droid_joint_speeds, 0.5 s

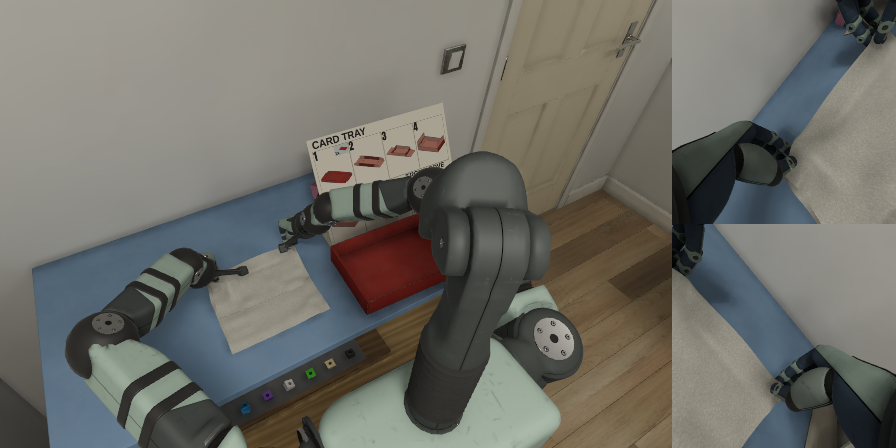R joints 109 6 44 73 32 6 -21, 653 -47 59, 5 8 -100, 99 10 6, 0, tips 13 37 102, 14 48 105, 3 45 104, -11 41 103. L joints 103 30 58 83 36 13 -41, 638 151 51, 5 -8 -100, -99 10 -6, 0, tips 15 -40 101, 18 -52 105, 3 -52 104, -11 -47 102. Torso joints 763. Base. Camera -87 206 911, 62 -33 -71, -47 -88 0

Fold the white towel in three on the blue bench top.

[0.19, 0.07, 0.14, 0.20, 0.25, -0.15, 0.05, 1.00, 0.000, 0.000, 0.000, 0.000, 0.000, 0.000, 0.000, 0.000, 0.000, 0.000, 0.000, 0.000, 0.14, 0.05, 0.11, 0.15, 0.30, -0.11, 0.11, 1.00, 0.000, 0.000, 0.000, 0.000, 0.000, 0.000, 0.000, 0.000, 0.000, 0.000, 0.000, 0.000, 0.006, 0.000, 0.000, 0.000]
